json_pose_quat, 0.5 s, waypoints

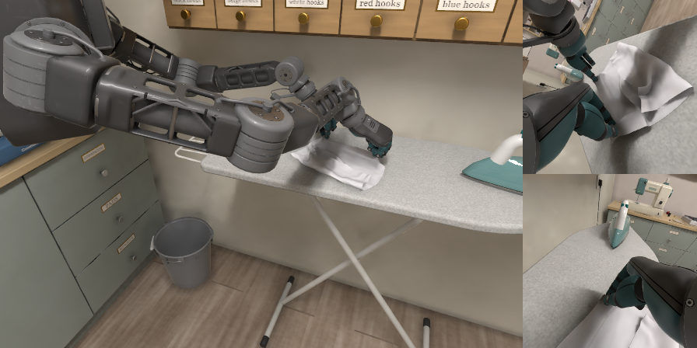R 731 -141 919, 25 25 -93, 67 -74 -2, 0, tips 16 49 124, 16 63 126, 6 45 63, -10 43 56. L 659 15 917, 32 16 -93, -41 91 1, 0, tips 15 -39 125, 17 -53 126, 6 -44 65, -10 -43 58. Base. Camera 187 -823 1407, 24 79 -56, 95 -32 -4
{"right": {"position": [0.731, -0.141, 0.919], "rotation": [0.073, -0.918, -0.352, -0.165], "gripper": 0.000, "thumb": [0.016, 0.049, 0.124], "index": [0.016, 0.063, 0.126], "middle": [0.006, 0.045, 0.063], "ring": [-0.010, 0.043, 0.056]}, "left": {"position": [0.659, 0.015, 0.917], "rotation": [0.176, -0.207, 0.961, 0.043], "gripper": 0.000, "thumb": [0.015, -0.039, 0.125], "index": [0.017, -0.053, 0.126], "middle": [0.006, -0.044, 0.065], "ring": [-0.010, -0.043, 0.058]}, "base": [0.000, 0.000, 0.000]}

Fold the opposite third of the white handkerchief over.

{"right": {"position": [0.687, -0.171, 0.941], "rotation": [0.111, -0.897, -0.290, -0.314], "thumb": [0.016, 0.061, 0.119], "index": [0.018, 0.047, 0.121]}, "left": {"position": [0.619, -0.009, 0.938], "rotation": [0.331, -0.198, 0.919, 0.083], "thumb": [0.016, -0.052, 0.121], "index": [0.018, -0.040, 0.122], "middle": [0.006, -0.045, 0.064], "ring": [-0.010, -0.043, 0.057]}}
